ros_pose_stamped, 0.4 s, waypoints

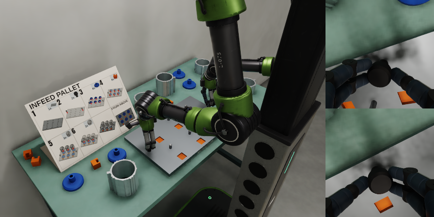R 283 -196 63, -16 7 -98, -91 38 18, 24, tips 0 -22 145, 12 20 146, -12 18 145. L 303 211 64, -15 9 -98, 85 -49 -18, 24, tips 0 22 145, 12 -19 145, -12 -20 146. Base. Camera -265 731 864, 53 -57 -62, -73 -68 0
right_pose: {position: {x: 0.2835, y: -0.1965, z: 0.0628}, orientation: {x: 0.554, y: -0.828, z: -0.073, w: 0.050}}
right_gripper: {position: 0.0243}
right_thumb: {thumb_x: 0.0000, thumb_y: -0.0224, thumb_z: 0.1449}
right_index: {index_x: 0.0115, index_y: 0.0197, index_z: 0.1459}
right_middle: {middle_x: -0.0115, middle_y: 0.0182, middle_z: 0.1455}
left_pose: {position: {x: 0.3028, y: 0.2109, z: 0.0635}, orientation: {x: -0.862, y: -0.499, z: 0.045, w: 0.078}}
left_gripper: {position: 0.0243}
left_thumb: {thumb_x: 0.0000, thumb_y: 0.0222, thumb_z: 0.1449}
left_index: {index_x: 0.0115, index_y: -0.0186, index_z: 0.1452}
left_middle: {middle_x: -0.0115, middle_y: -0.0197, middle_z: 0.1457}
base: {forward: 0.0000, left: 0.0000, turn_left: 0.000}

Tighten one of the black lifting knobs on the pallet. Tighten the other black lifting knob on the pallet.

right_pose: {position: {x: 0.2815, y: -0.1990, z: 0.0627}, orientation: {x: 0.068, y: -0.994, z: -0.083, w: 0.007}}
right_gripper: {position: 0.0086}
right_thumb: {thumb_x: 0.0000, thumb_y: -0.0054, thumb_z: 0.1389}
right_index: {index_x: 0.0115, index_y: 0.0097, index_z: 0.1429}
right_middle: {middle_x: -0.0115, middle_y: 0.0102, middle_z: 0.1425}
left_pose: {position: {x: 0.3015, y: 0.2090, z: 0.0637}, orientation: {x: -0.996, y: -0.006, z: 0.002, w: 0.088}}
left_gripper: {position: 0.0086}
left_thumb: {thumb_x: 0.0000, thumb_y: 0.0062, thumb_z: 0.1389}
left_index: {index_x: 0.0115, index_y: -0.0096, index_z: 0.1432}
left_middle: {middle_x: -0.0115, middle_y: -0.0097, middle_z: 0.1427}
base: {forward: -0.0001, left: 0.0000, turn_left: 0.000}
